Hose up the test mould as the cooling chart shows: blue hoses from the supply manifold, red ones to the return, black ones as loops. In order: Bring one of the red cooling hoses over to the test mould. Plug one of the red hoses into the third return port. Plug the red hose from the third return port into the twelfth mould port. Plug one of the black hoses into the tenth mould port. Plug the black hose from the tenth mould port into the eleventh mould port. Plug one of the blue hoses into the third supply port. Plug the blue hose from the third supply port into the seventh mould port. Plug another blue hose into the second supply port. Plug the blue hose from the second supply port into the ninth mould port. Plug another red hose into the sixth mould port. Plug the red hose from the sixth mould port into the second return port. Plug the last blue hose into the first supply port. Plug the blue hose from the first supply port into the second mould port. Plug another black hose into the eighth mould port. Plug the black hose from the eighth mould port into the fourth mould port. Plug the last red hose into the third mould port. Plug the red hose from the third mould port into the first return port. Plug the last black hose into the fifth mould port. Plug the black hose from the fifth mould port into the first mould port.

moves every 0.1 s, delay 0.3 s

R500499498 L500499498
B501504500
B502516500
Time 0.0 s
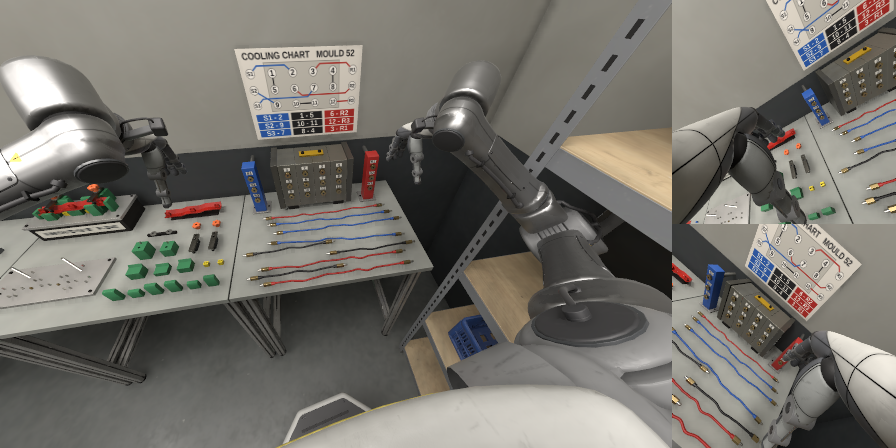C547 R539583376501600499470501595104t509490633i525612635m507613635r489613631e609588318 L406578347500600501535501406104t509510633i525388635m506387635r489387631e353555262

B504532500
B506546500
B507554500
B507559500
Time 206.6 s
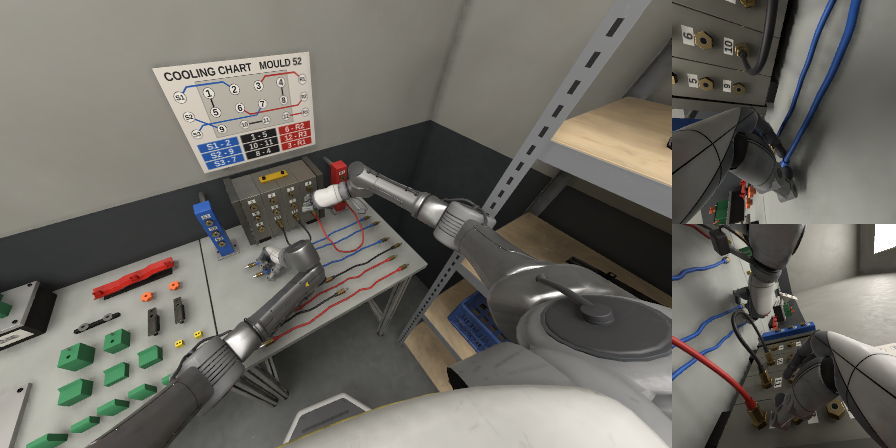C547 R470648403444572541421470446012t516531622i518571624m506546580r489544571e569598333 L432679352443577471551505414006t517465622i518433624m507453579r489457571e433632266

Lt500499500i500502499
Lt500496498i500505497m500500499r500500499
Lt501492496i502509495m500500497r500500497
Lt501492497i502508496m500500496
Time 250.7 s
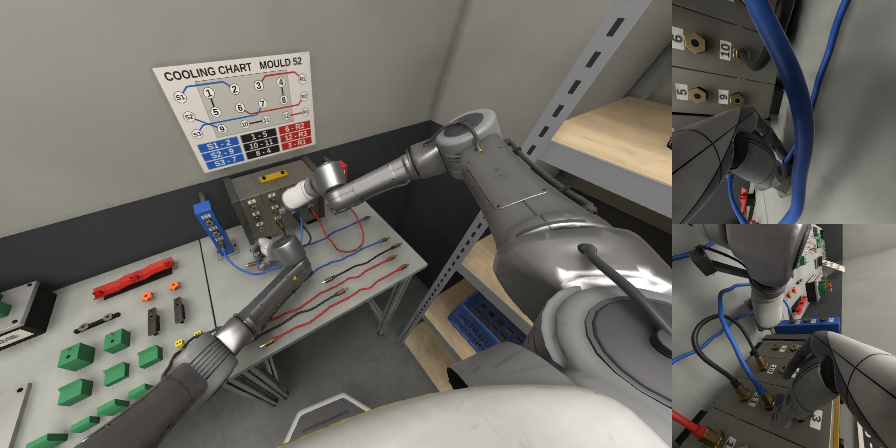C547 R457637395476574563411510456012t516531622i518571624m507547580r489543571e561554347 L423679362439577479539505408000t518461622i519439623m507453577r489457569e429631268

L498481497m500500497r500499497
L497477497t501494498m500500497
L495475496499500501500m500499497r500499498
L494475495r500499499
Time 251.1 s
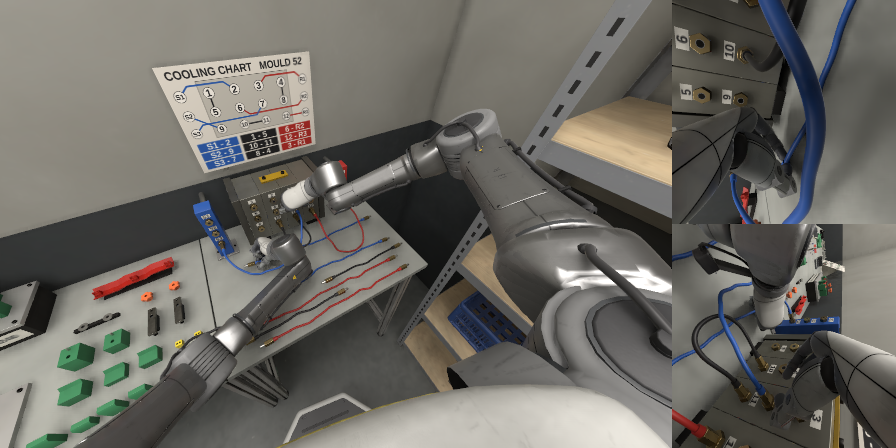C547 R457637395476574563411509456012t516531622i518571624m507547580r489543571e561554347 L423677361439577479539505408000t518461623i519439624m507453573r489457565e429631267

L493476494498500502500
L491477493r500499499
L490477492498500502500i501507497
L489478491i501506498
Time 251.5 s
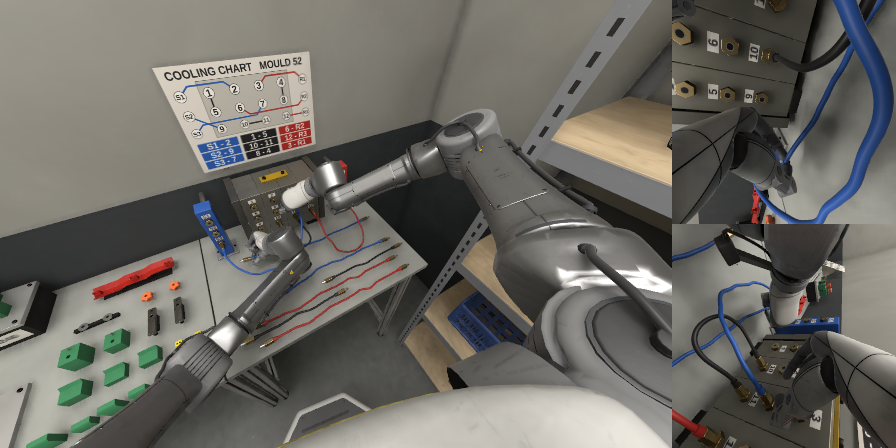C547 R457637395476574563411509456012t516531622i518571624m507547580r489543571e561554347 L421667360439576479538505408000t518461623i519439624m507452570r489455562e426631267

L488480490499500502500
L487482489499501503500
L485483489498501504500
L483484488498502504500e483498497
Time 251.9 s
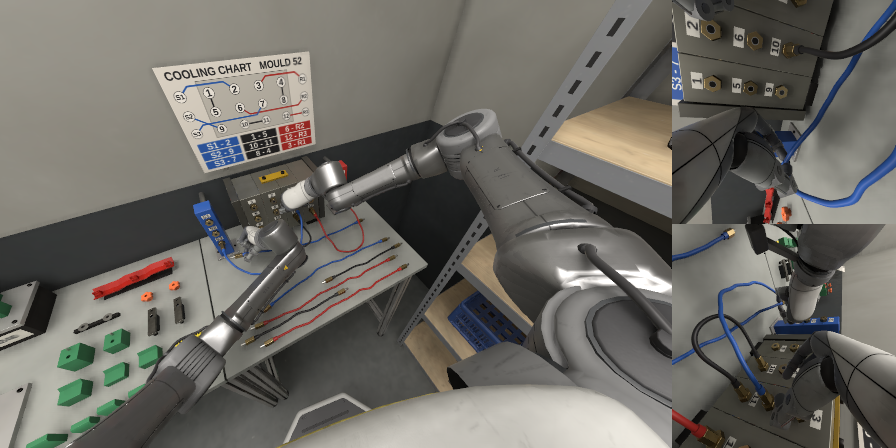C547 R457637395476574563411509456012t516531622i518571624m507547580r489543571e561554347 L418658357437574477538504408000t518461623i519439624m507452569r489454561e423631266

L482485488498502503500
R499499498 L482485488499502503500
R495499494500502501500 L483484488499501504500
R490499490499505501500 L483484488499502504500
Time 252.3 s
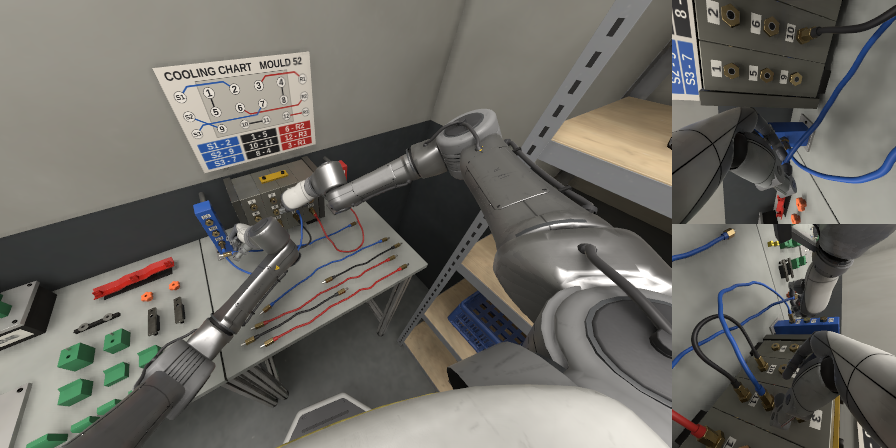C547 R457637395476574563411509456012t516531622i518571624m507547580r489543571e561554347 L412651353434571477536504407000t518461623i519439624m507452569r489454561e417631264

R484500486498507502500 L483485488499502504500
R480499484498509503500 L482486488499502503500
R480499482498510503500 L482486488498502503500
R481499483498511503500 L482485487498502504500
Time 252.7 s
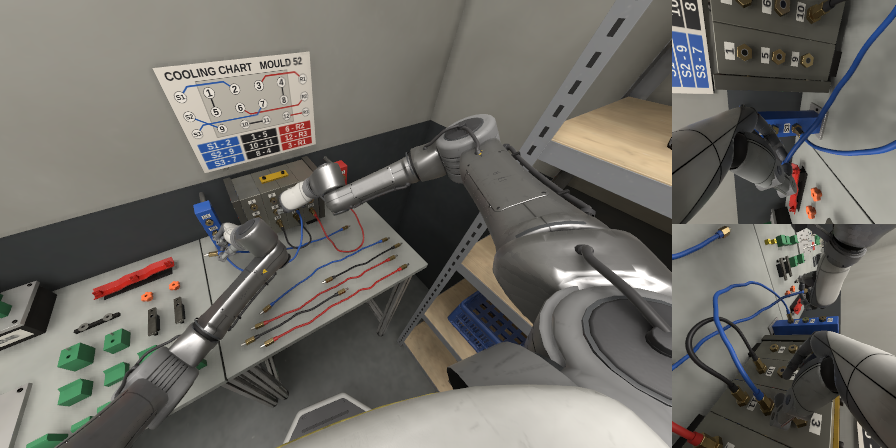C547 R455637393478574563409508458012t516531622i518571624m507547580r489543571e561557347 L404645349430568478533504406000t518461623i519439624m507452569r489454561e410631261

R484500485499512502500 L483485487499502504500
R488501486500513502500 L483485488499502504500e481495495
R491501487500514502500 L482484489499502503500
R492502488500515502500 L481483489499502503500
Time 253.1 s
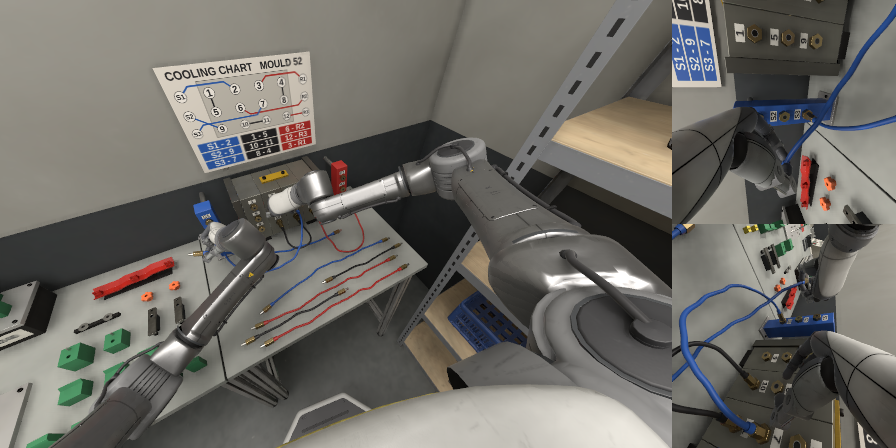C547 R447637387484576563404504471012t516531622i518571624m507547580r489543571e559568346 L397639344426564479530504405000t518461623i519439624m507452569r489454561e404631258

R492502488501515501500 L481484489499502503500
R492501488501514501500 L481485489499502503500
R493501488501514502500 L481486489500502503500
R493501488501514502500 L481487489500502503500
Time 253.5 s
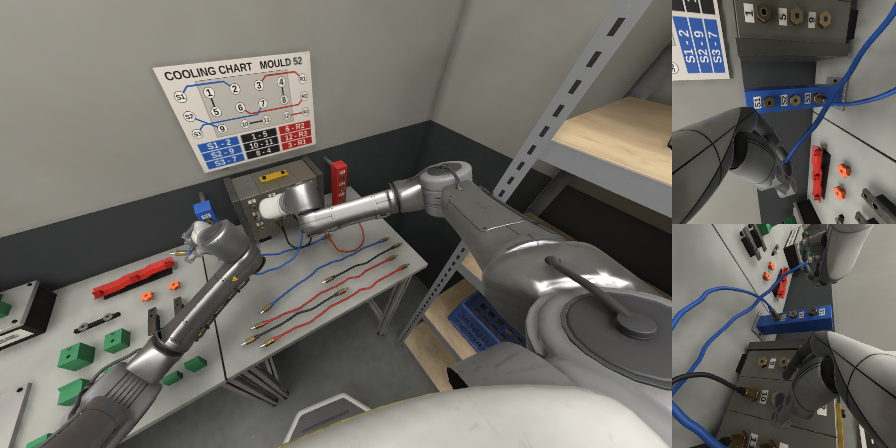C547 R443638383495576564400501490012t516531622i518571624m507547580r489543571e556579344 L389633340422560481526504404000t518461623i519439624m507452569r489454561e396629254

R493502488501515501500 L482487489499502503500
R493502490501515501500 L482487490499502503500
R495503491500515501500 L482486490500502504500
R496504492500514500500e478510494 L482485490499502504500e482491491
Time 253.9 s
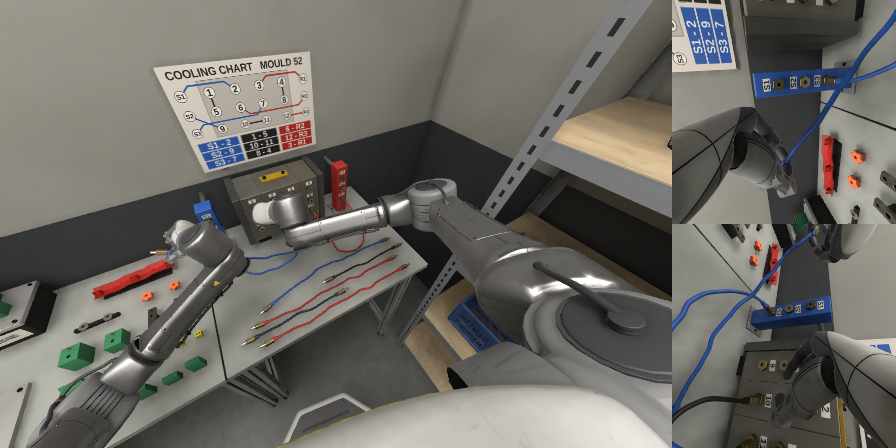C547 R440639378506576565401499511012t516531622i518571624m507547580r489543571e550588341 L381627336419557483523504403000t518461623i519439624m507452569r489454561e390628250

R498505493501514500500 L482484489499502503500
R498506494501515500500 L482484489499502503500
R499507495501515500500 L482485489500502503500
R500507495501515500500 L483485490500502503500
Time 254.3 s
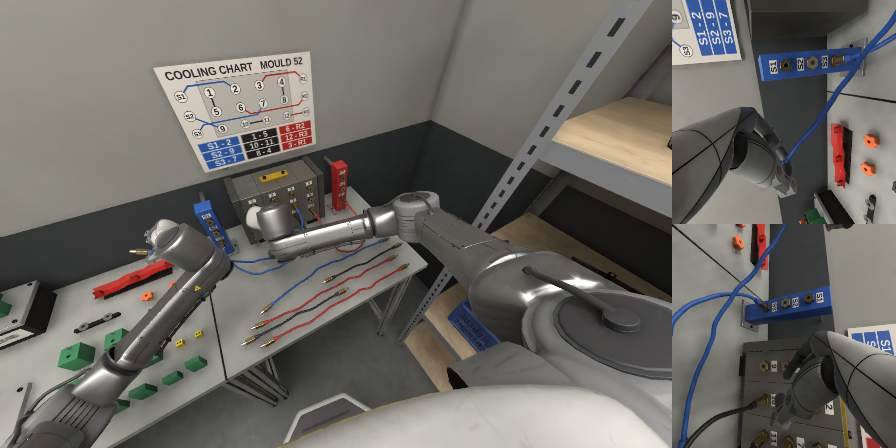C547 R438640375519576562405498531012t516531622i518571624m507547580r489543571e542594338 L374622332416553485520504402000t518461623i519439624m507452569r489454561e383625245

R501508495501515500500 L484486491500502503500
R500507495501515500500 L488488493
R500508495501514500500e478507491 L491491495499501502500
R500509495500514500500 L494493496
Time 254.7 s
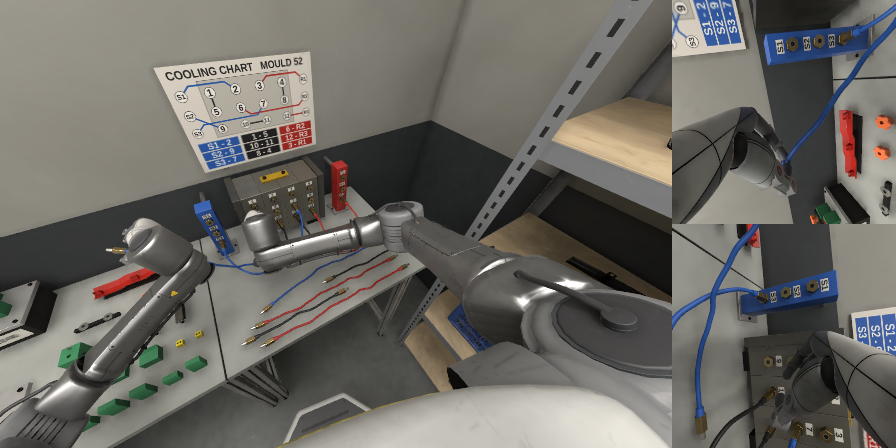C547 R438644373531576557414497551012t516531622i518571624m507547580r489543571e534599334 L366616328414549488516504401000t518461623i519439624m507452569r489454561e377622240

R501511496500514500500 L498495497
R501514496500513500500
R502518497501513500500
R502520497501512500500
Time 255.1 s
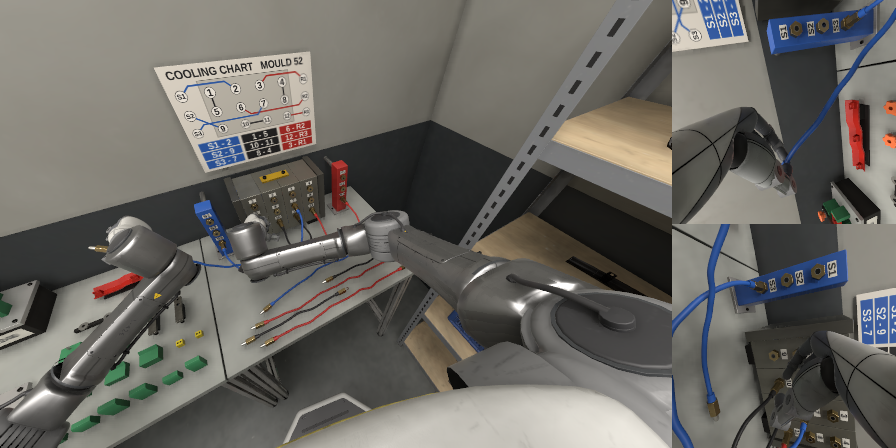C547 R438647372542576550426497567012t516531622i518571624m507547580r489543571e526602330 L361612326412547489515504401000t518461623i519439624m507452569r489454561e373620238

R502520497500510500500
R502519498500509500500
R502515499500507500500
R501510498500504500500
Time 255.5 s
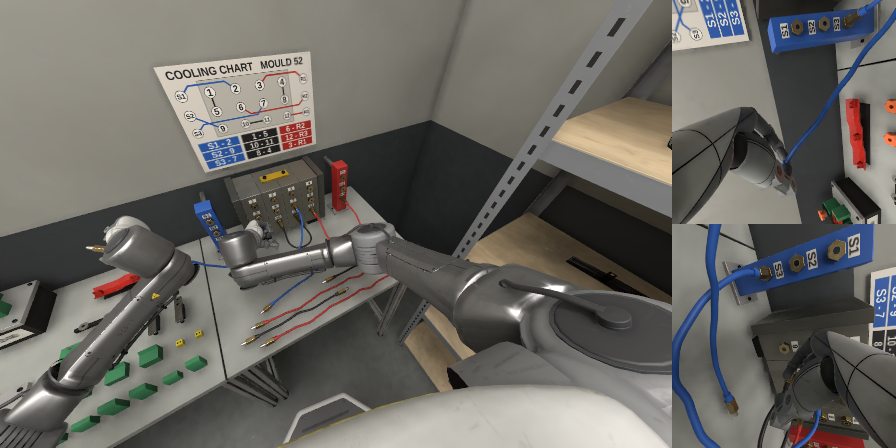C547 R438655371551576541440496580012t516531622i518571624m507547580r489543571e518607325 L361612326412547489515504401000t518461623i519439624m507452569r489454561e373620238

R501504498500502500500
hold
hold
hold
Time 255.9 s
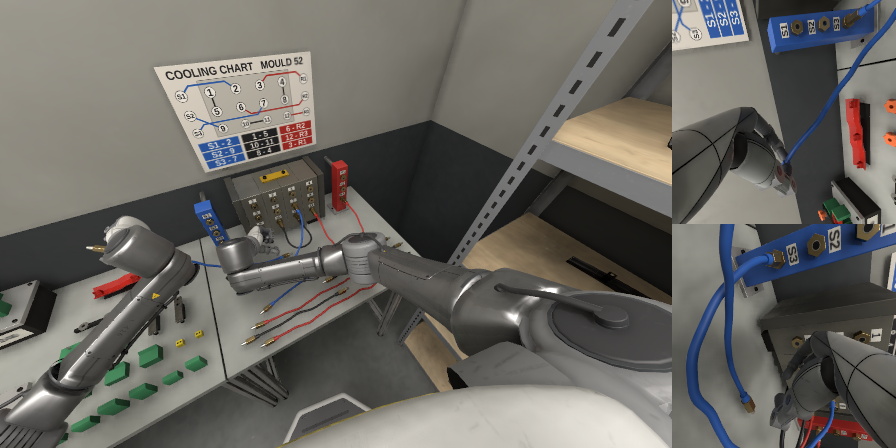C547 R439661370555576535449497586012t516531622i518571624m507547580r489543571e514609320 L361612326412547489515503401000t518461623i519439624m507452569r489454561e373620238

hold
R502499500
L502499499
R502499500
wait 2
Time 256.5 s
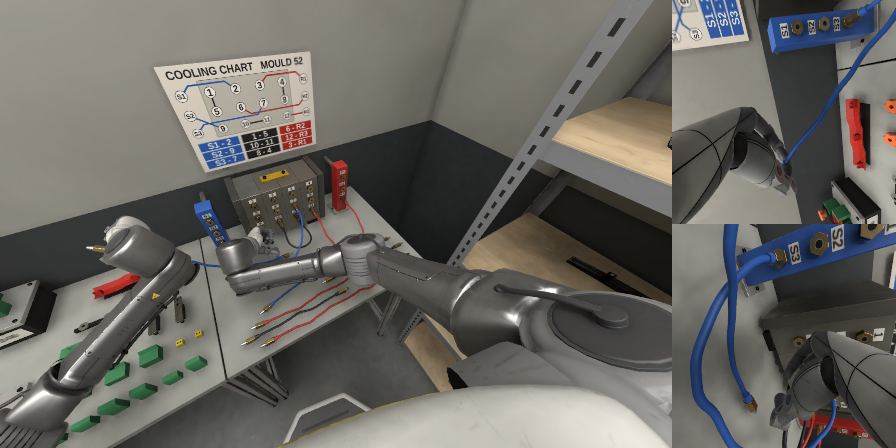C547 R439662370555576535449497586012t516531622i518571624m507547580r489543571e513609320 L361612326412547489515504401000t518461623i519439624m507452569r489454561e373620238

hold
R503502499500500501500
R504507498499501502500
R506511497498501503500e503503498
R506514496498502504500
R506515496498502504500
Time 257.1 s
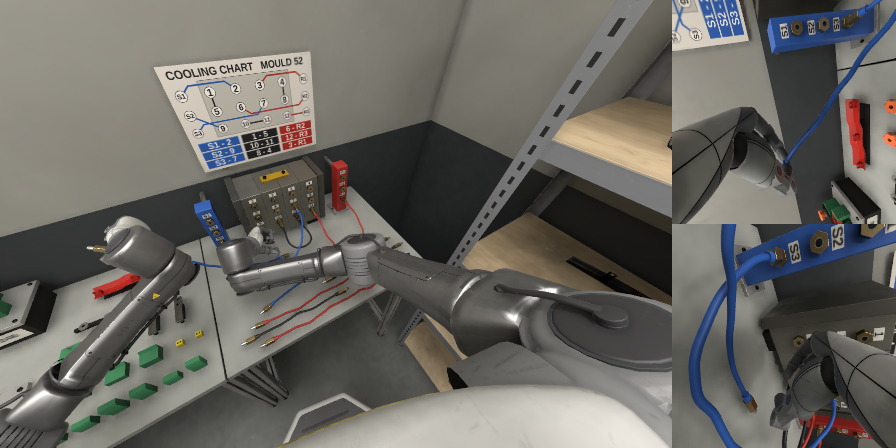C547 R439662370555576535449497586012t516531622i518571624m507547580r489543571e514610320 L361612326412547489515503401000t518461623i519439624m507452569r489454561e373620238

R505515495498501504500 L502499500
R505513496
R505512496499500502500
R504508497
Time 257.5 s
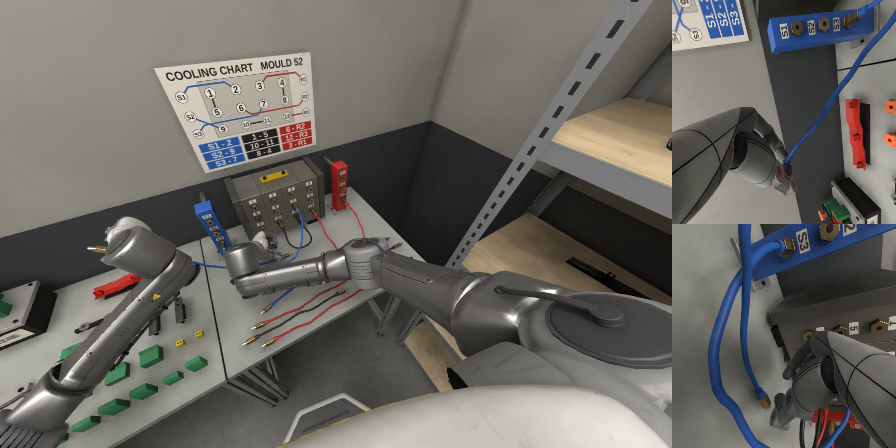C547 R441669369552579532452497587012t516531622i518571624m507547580r489543571e516612319 L361612326412547489515503401000t518461623i519439624m507452569r489454561e373620238

R504506497
hold
hold
hold
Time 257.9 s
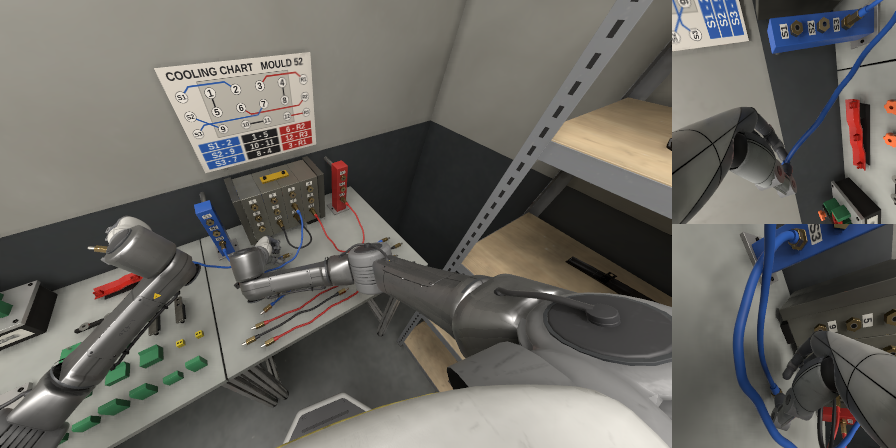C547 R442674368550581530452497588012t516531622i518571624m507547580r489543571e518615317 L361612326412547489515503401000t518461623i519439624m507452569r489454561e373620238

hold
R501500499
R501502499
R502504499
R502504499
R502503499
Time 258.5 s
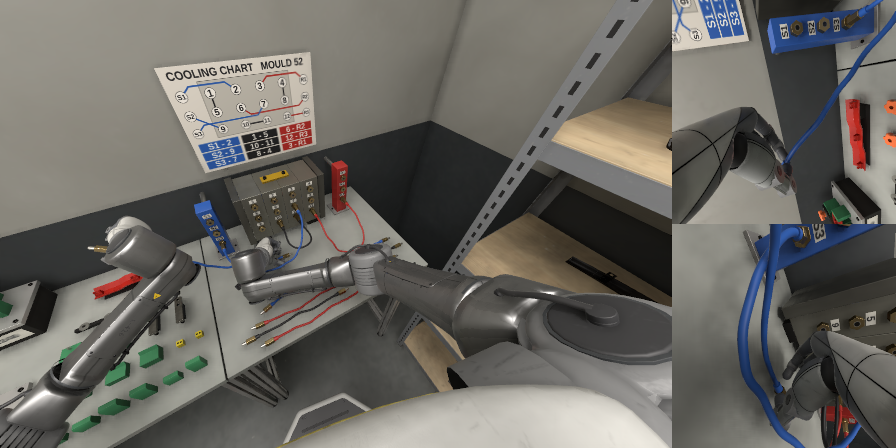C547 R442675367550581530452497588012t516531622i518571624m507547580r489543571e518615317 L361612326412547489515503401000t518461623i519439624m507452569r489454561e373620238

R501502499
R501502500
hold
R502501499
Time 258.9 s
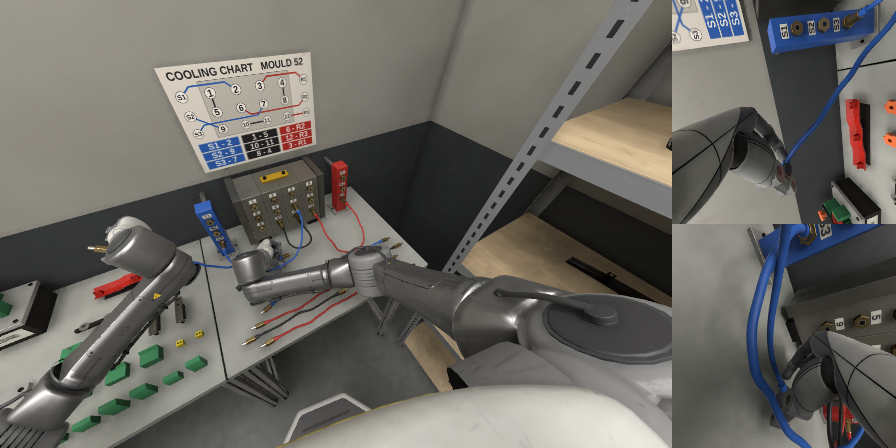C547 R443677367550581530452497588012t516531622i518571624m507547580r489543571e518616316 L361612326412547489515503401000t518461623i519439624m507452569r489454561e373620238

R502501499
R501499499
hold
hold
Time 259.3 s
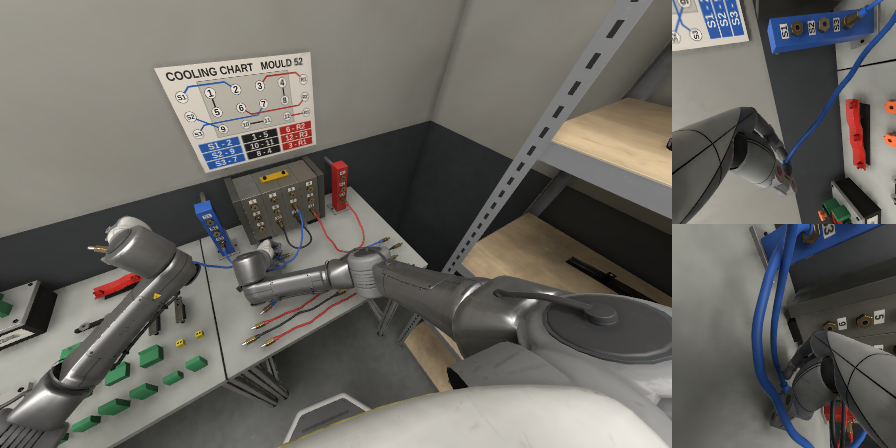C547 R443678367550581530452497588012t516531622i518571624m507547580r489543571e518616316 L361612326412547489515504401000t518461623i519439624m507452569r489454561e373620238

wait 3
R503499500t500501500i500499500
R503499501t501504500i501496500
Rt501505500i501495500
Rt501505500i501495500
Rt501505500i500495500
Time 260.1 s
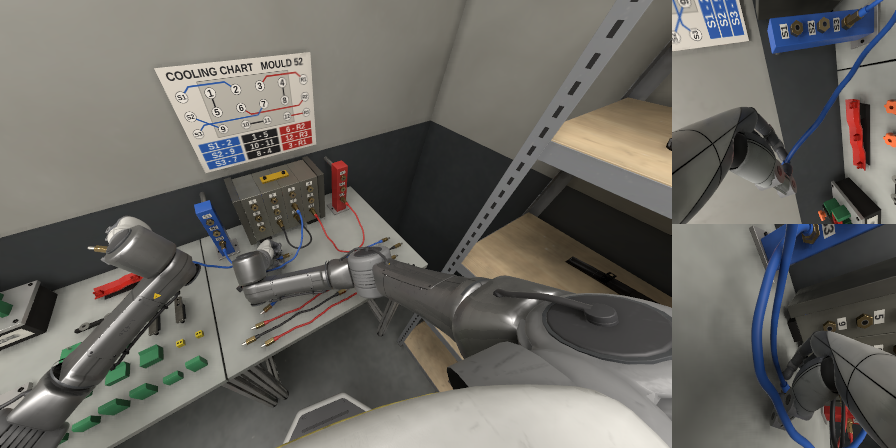C547 R443678367550581530452497588011t517531622i518570624m507547580r489543571e518616316 L361612326412547489515504401000t518461623i519439624m507452569r489454561e373620238

Rt501505500i500495500
Rt501505500i500495500
Rt500501500i500499500
Rt500504499i501495498m500500499
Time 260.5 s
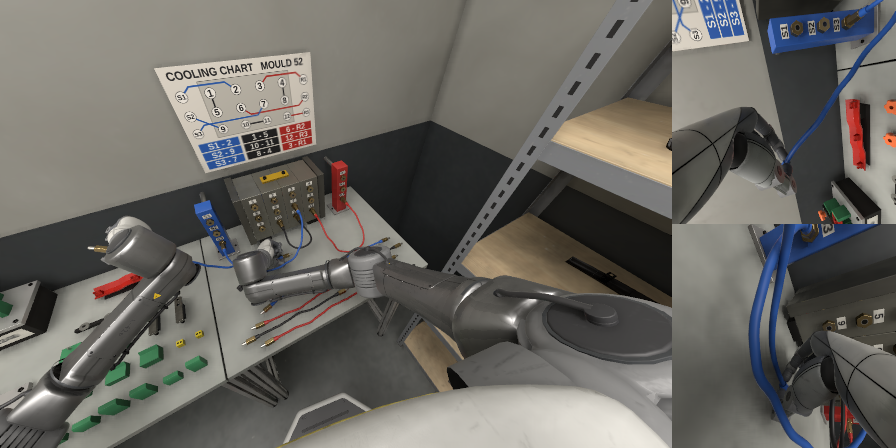C547 R443677368550581530452497588002t518538622i519565624m507547580r489543571e518616316 L361612326412547489515504401000t518461623i519439624m507452569r489454561e373620238

Rt501508497i502491496m500500497r500500497
Rt501510495i502489494m500500496
Rt501510496r500500497
Rt501510496i501491496m500500497r500500497
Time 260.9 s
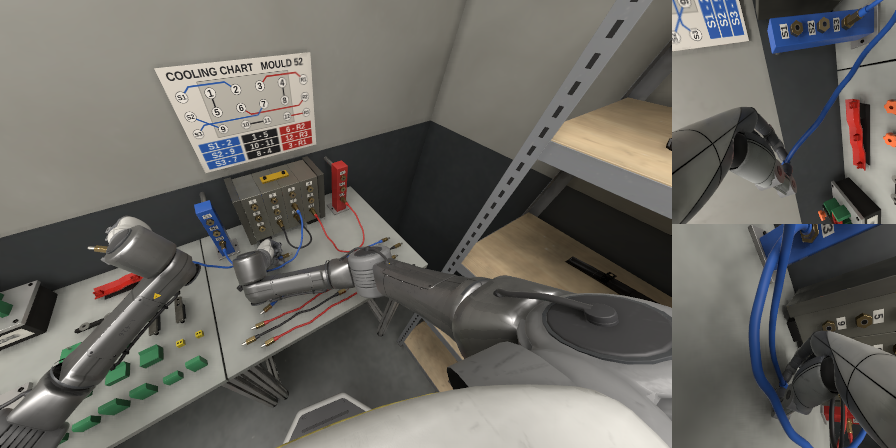C547 R443677368550581530452497588000t518539623i519563624m507547579r489543571e518616316 L361612326412547489515503401000t518461623i519439624m507452569r489454561e373620238

Rt501507498i501494498m500500497r500500497
R501498500t501505499i501496499m500500497r500500497 L502499499
R499494500m500500497r500501497 L504501501500502499500
R497488500m500500497 L507504502500505498500
